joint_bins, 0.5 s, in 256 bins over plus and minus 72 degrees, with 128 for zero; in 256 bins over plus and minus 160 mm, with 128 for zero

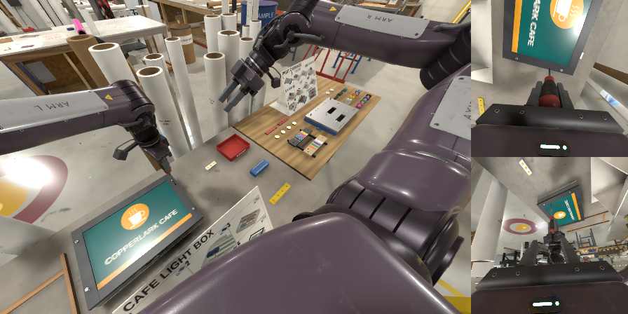R joints -26 116 34 101 -46 53 67, 511 -248 1309, 16 69 -71, -97 23 0, 47. L joints 114 -1 -126 72 -62 33 93, 553 -3 1112, 0 0 -100, 94 34 0, 29. Torso joints 873. Base. Head -32 50. Camera 122 -44 1579, 54 -34 -77, -53 -85 0

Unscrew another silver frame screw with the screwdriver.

128 128 128 128 128 128 128 108 141 128 119 148 146 131 48 1 128 128 128 128 128 128
